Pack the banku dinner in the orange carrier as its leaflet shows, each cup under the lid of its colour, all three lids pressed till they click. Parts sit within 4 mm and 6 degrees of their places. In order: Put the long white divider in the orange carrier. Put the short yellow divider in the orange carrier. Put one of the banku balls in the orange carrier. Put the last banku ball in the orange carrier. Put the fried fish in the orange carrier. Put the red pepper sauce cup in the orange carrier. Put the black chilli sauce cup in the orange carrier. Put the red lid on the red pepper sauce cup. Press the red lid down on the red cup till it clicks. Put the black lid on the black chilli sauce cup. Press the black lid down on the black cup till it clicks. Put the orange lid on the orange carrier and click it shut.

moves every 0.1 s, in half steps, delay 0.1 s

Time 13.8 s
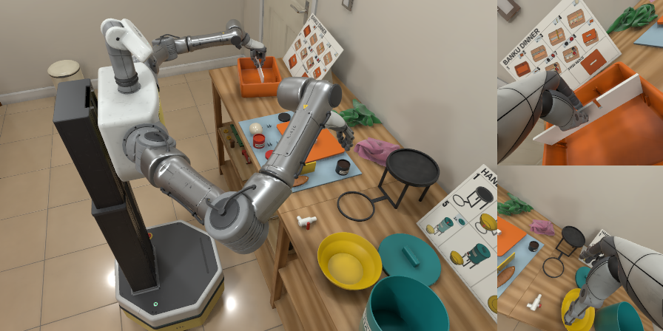C546 R555670434500600501596500529103t509490633i525612635m507613635r489613631e496646351 L514741663508600503402508484000t517457634i518441636m507452568r489453560e403700627

hold
hold
L498498497500502500500
L496498498499506498500
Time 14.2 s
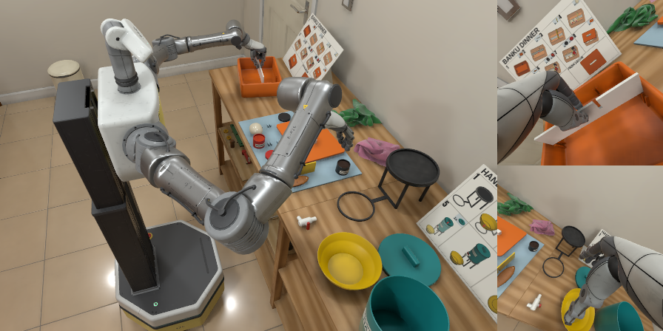C546 R555670434500600501596500529103t509490633i525612635m507613635r489613631e496646351 L514741663507600503402508483000t517457634i518441636m507452568r489453560e403700627

L496498501499506498500
hold
L499500498
L499504498
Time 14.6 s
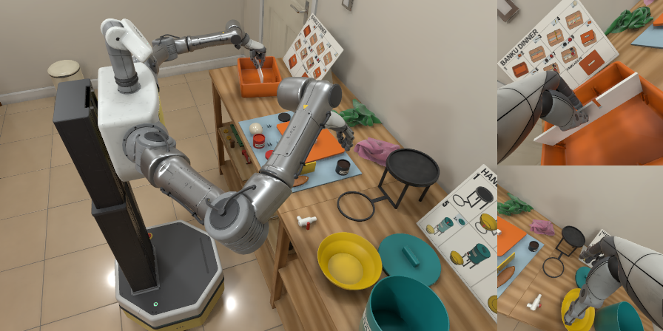C546 R555670434500600501596500529103t509490633i525612635m507613635r489613631e496646351 L513742663508600502401508487000t517457634i518441636m507452568r489453560e403700627

L498508497
L498508497
L499498498
L499496498
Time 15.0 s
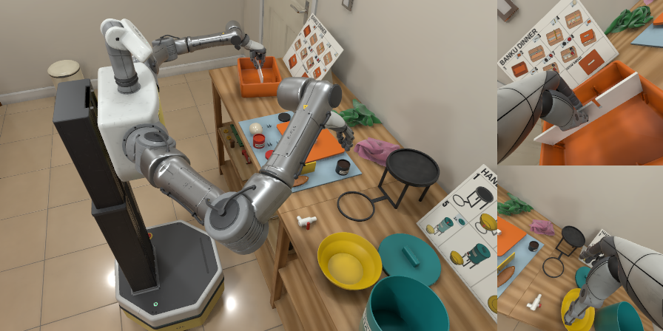C546 R555670434500600501596500529103t509490633i525612635m507613635r489613631e496646351 L513743663508600502401509487000t517457634i518441636m507452568r489453560e403700627

hold
hold
hold
hold
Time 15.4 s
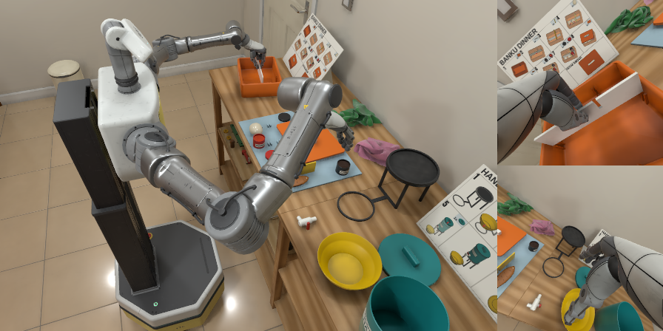C546 R555670434500600501596500529103t509490633i525612635m507613635r489613631e496646351 L514742663508600502401508487000t517457634i518441636m507452568r489453560e403700627

L496494498
L498492497
L499492498
hold
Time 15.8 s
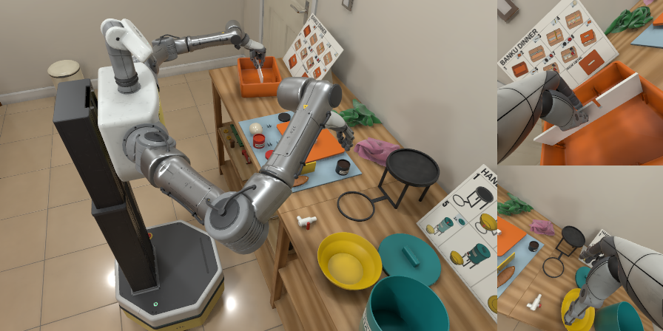C546 R555670434500600501596500529103t509490633i525612635m507613635r489613631e496646351 L513742663508600502401508487000t517457634i518441636m507452568r489453560e403700627

hold
hold
L499496498499502498500
L498496497499504498500
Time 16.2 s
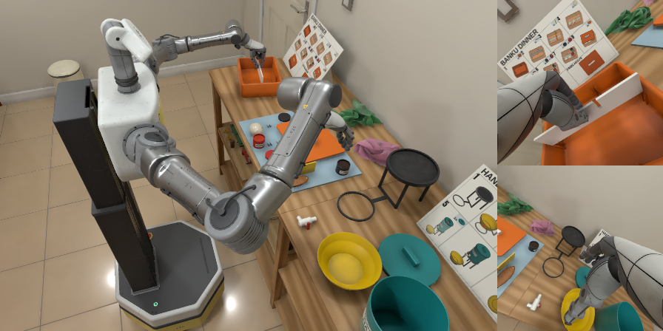C546 R555670434500600501596500529103t509490633i525612635m507613635r489613631e496646351 L513742663508600502401508487000t517457634i518441636m507452568r489453560e403700627

L498498497
L499500498
L499504498
L498506497
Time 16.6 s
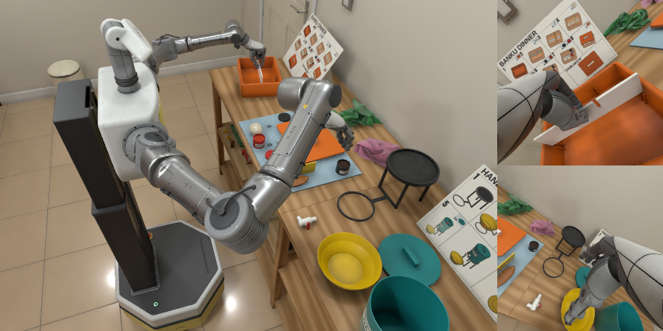C546 R555670434500600501596500529103t509490633i525612635m507613635r489613631e496646351 L513742663509600501401509488000t517457634i518441636m507452568r489453560e403700627

L498506497t502489496i502513495
L499506498
L499508498
L499508496
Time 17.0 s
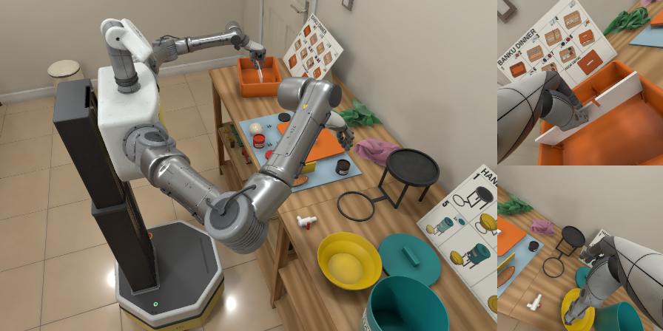C546 R555670434500600501596500529103t509490633i525612635m507613635r489613631e496646351 L513744663509600501401509488000t517457634i518441636m507452568r489453560e403701627

L499508496
L498508497
L499496498
hold
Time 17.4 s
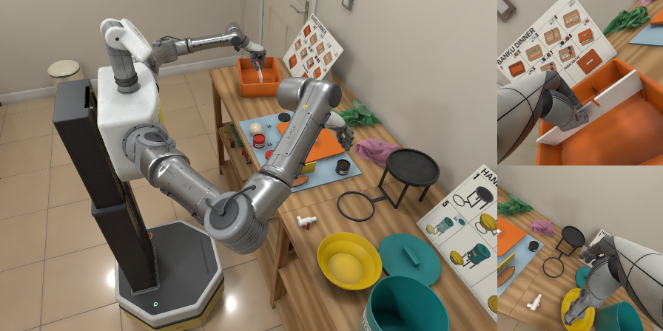C546 R555670434500600501596500529103t509490633i525612635m507613635r489613631e496646351 L514745663509600501401509488000t517457634i518442635m507452568r489453560e403702627

hold
hold
hold
hold
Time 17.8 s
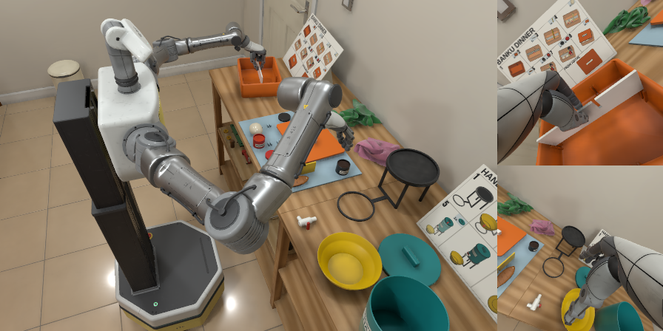C546 R555670434500600501596500529103t509490633i525612635m507613635r489613631e496646351 L514745663509600501401509488000t517458634i518442635m507452568r489453560e403701627

L498494497
L496490498
hold
hold
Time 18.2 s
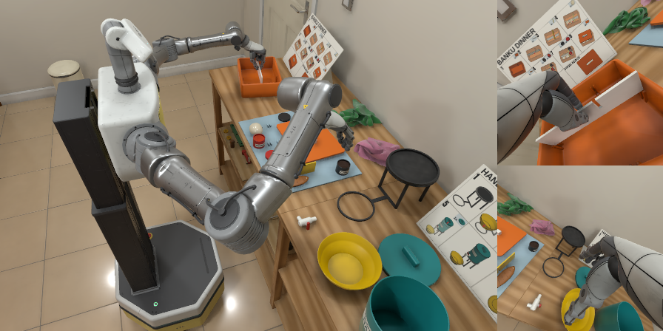C546 R555670434500600501596500529103t509490633i525612635m507613635r489613631e496646351 L513744663509600501401509488000t517458634i518442635m507452568r489453560e403701627

hold
L500496497
L501498494503500500500
hold
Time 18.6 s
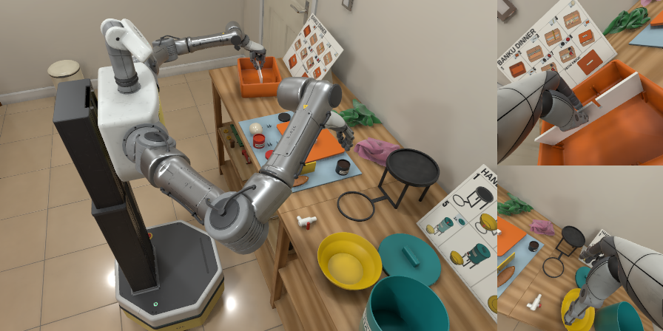C546 R555670434500600501596500529103t509490633i525612635m507613635r489613631e496646351 L514744663509600501401509488000t517458634i518442635m507452568r489453560e403701627

L498498497503500500500
L499500498
L499504498
L499508498
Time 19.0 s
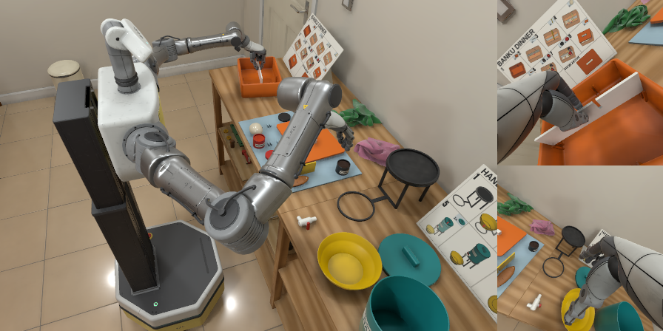C546 R555670434500600501596500529103t509490633i525612635m507613635r489613631e496646351 L514744663508600503401509488000t517458634i518442635m507452568r489453560e403701627

L498508497
L498508497
L499506498
L499506498
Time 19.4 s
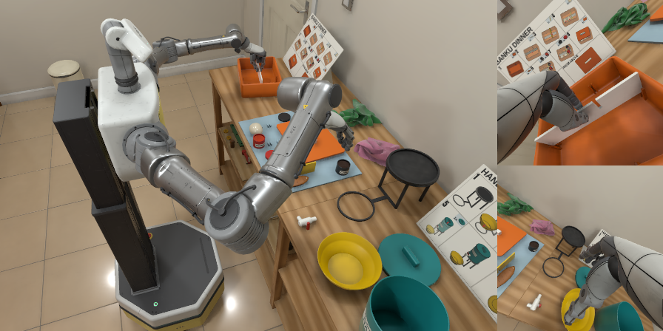C546 R555670434500600501596500529103t509490633i525612635m507613635r489613631e496646351 L514747663508600503401509488000t517458634i518442635m507452568r489453560e403702627

L499506498
L498508497
L498508497
L499506498
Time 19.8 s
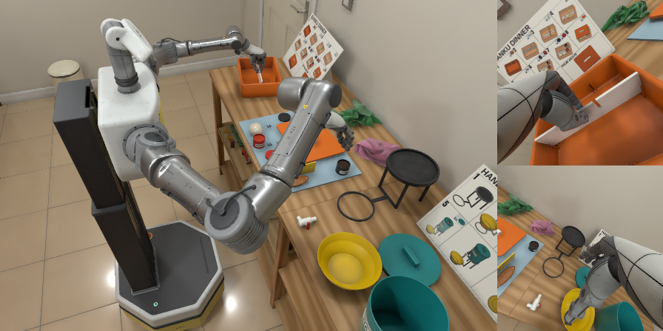C546 R555670434500600501596500529103t509490633i525612635m507613635r489613631e496646351 L514749663508600503401508488000t517458634i518442635m507452568r489453560e403703626

L499506498
L499506498
L498508497
L498506497
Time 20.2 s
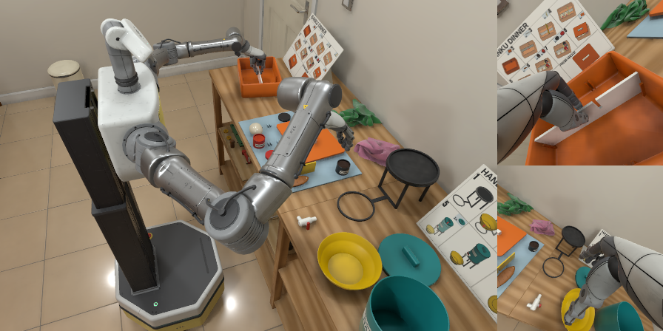C546 R555670434500600501596500529103t509490633i525612635m507613635r489613631e496646351 L514751663508600503401509488000t517458634i518442635m507452568r489453560e403704626

L499506498
L499506498
L498506497
L498504497
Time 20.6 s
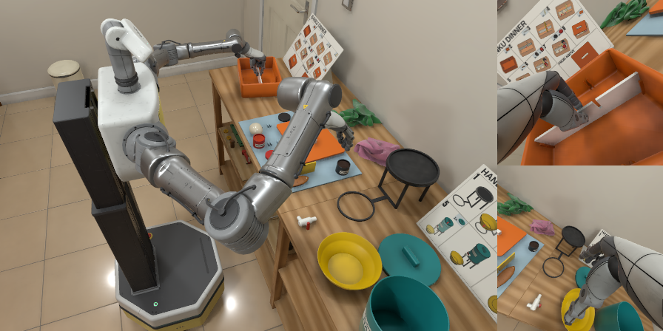C546 R555670434500600501596500529103t509490633i525612635m507613635r489613631e496646351 L514753663508600503401509488000t517458634i518442635m507452568r489453560e403705626

hold
L499500498
hold
hold
Lt501494498i501506498
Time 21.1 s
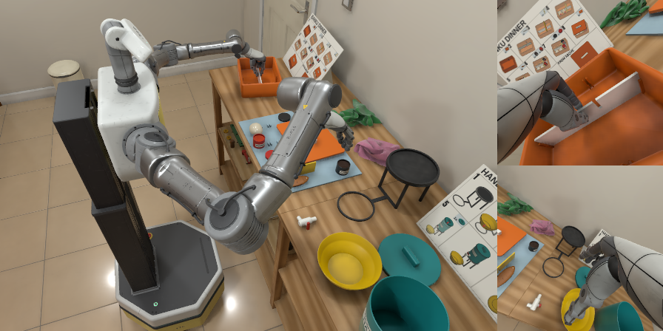C546 R555670434500600501596500529103t509490633i525612635m507613635r489613631e496646351 L514753663508600503401509488000t517458634i517441636m507452568r489453560e404706625

Lt500499500i500501500
Lt500501500i500499500
hold
Lt500501500i500499500
Lt500501500i500499500
L499496498t499505500i499495500m500500501r500500501
Lt499506500i499494500m500501505r500502505
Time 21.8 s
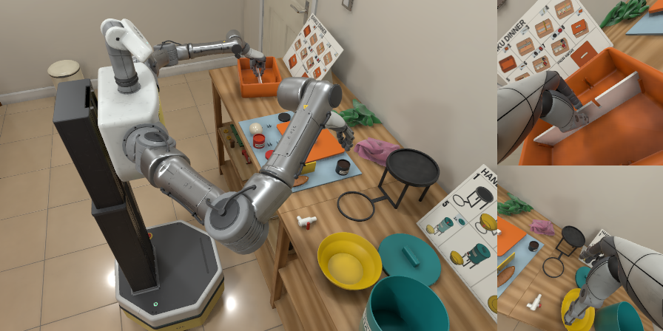C546 R555670434500600501596500529103t509490633i525612635m507613635r489613631e496646351 L514754663508600503401509488000t517460634i517439636m507452568r489453560e404706625

Lt499504500m500501504r500501505
Li500498500m500501508r500501506
Lr500501506
Lm500500505
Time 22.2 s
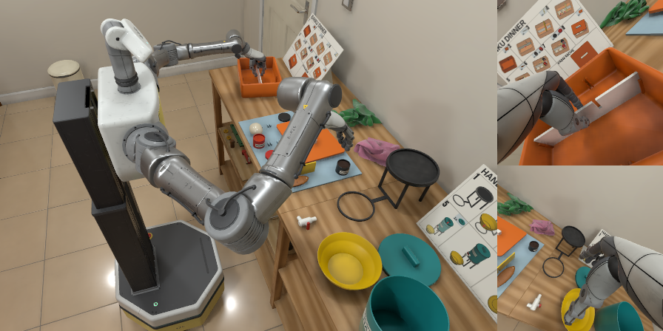C546 R555670434500600501596500529103t509490633i525612635m507613635r489613631e496646351 L514753663508600503401509488005t516465634i517434636m507453574r489455566e404706625

Lr500501503
Lm500500502r500501502
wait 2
L496490498
L496476498
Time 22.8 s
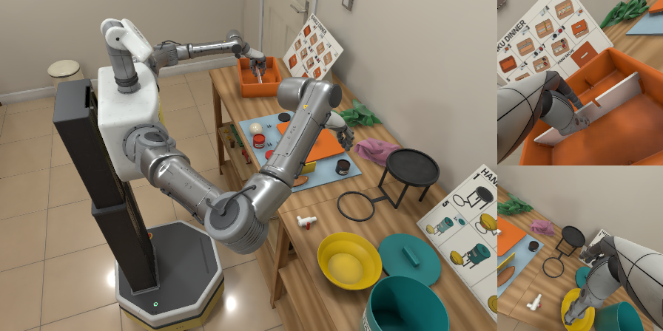C546 R555670434500600501596500529103t509490633i525612635m507613635r489613631e496646351 L514753663508600503401509488005t516465634i517434636m507453580r489457571e404706625

L496456498
L497436500
L497432500
L497440500
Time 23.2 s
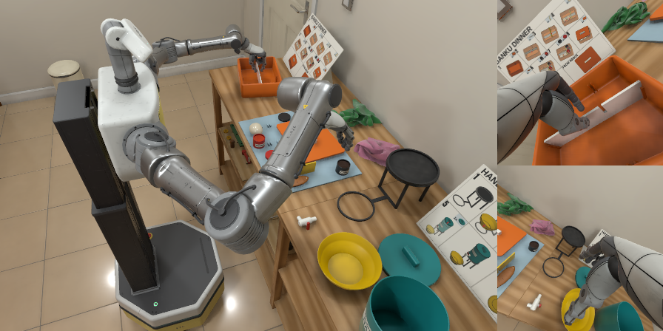C546 R555670434500600501596500529103t509490633i525612635m507613635r489613631e496646351 L514745663509600503401509488005t516465634i517434636m507453580r489457571e403702627

L496458498
hold
L499494498
hold
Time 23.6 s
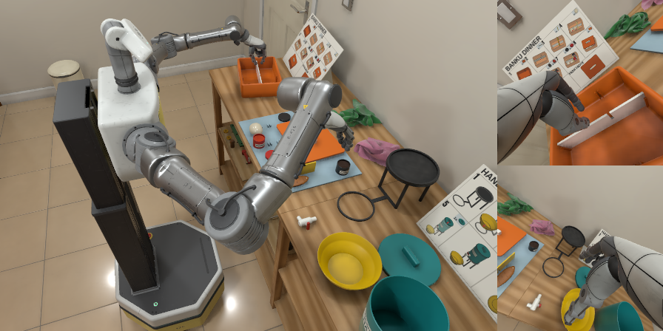C546 R555670434500600501596500529103t509490633i525612635m507613635r489613631e496646351 L513736663508600503401509488005t516465634i517434636m507453580r489457571e402697628

hold
L500496487500502500500
L503496475500504500500
L503496472500506500500
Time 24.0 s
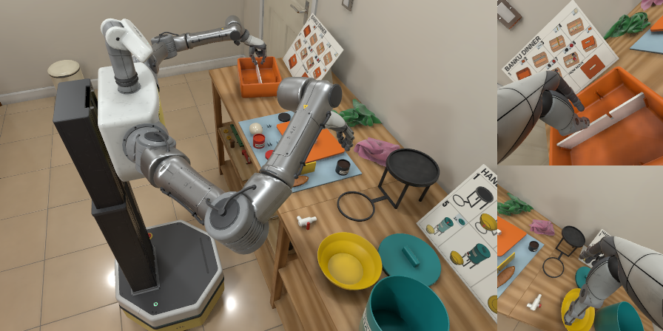C546 R555670434500600501596500529103t509490633i525612635m507613635r489613631e496646351 L513736662508600503401509489005t516465634i517434636m507453580r489457571e402697628

L504498469500508500500
L505496455500510500500
L508496435498514501500
L513496416500518503500
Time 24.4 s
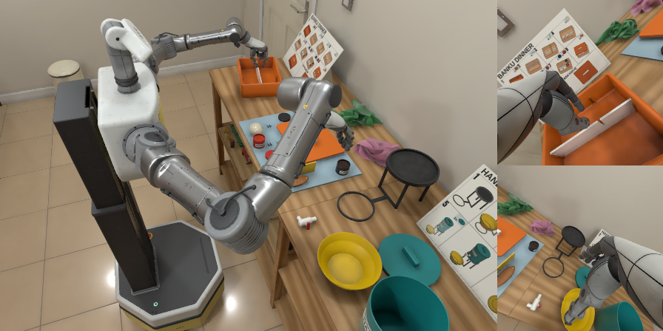C546 R555670434500600501596500529103t509490633i525612635m507613635r489613631e496646351 L515736655508600502401508495005t516465634i517434636m507453580r489457571e402698628

L516496401500522503500
L519496394498524501500
L519498394498524501500
L519498394498524501500
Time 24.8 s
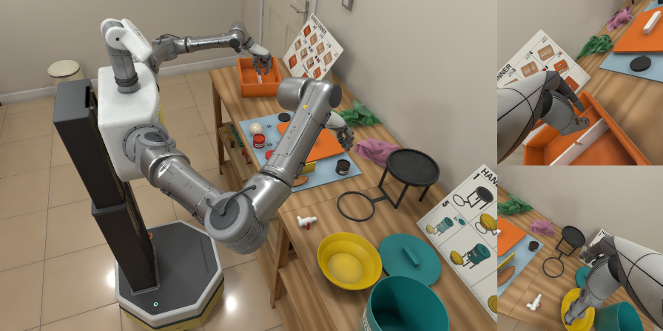C546 R555670434500600501596500529103t509490633i525612635m507613635r489613631e496646351 L518736635507600501401507510005t516465634i517434636m507453580r489457571e403700627

L519500394498524501500
L519498394498524501500
L517498392498524501500
L516496394498524501500
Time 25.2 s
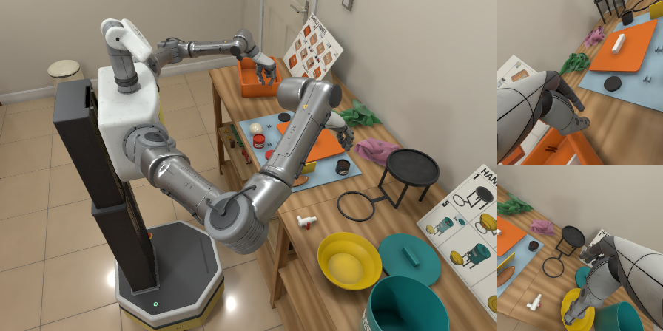C546 R555670434500600501596500529103t509490633i525612635m507613635r489613631e496646351 L522736612506600500404506527005t516465634i517434636m507453580r489457571e410703626

L517496392498524501500
L517496392500524503500
L520496393500524503500
L517496392498524501500
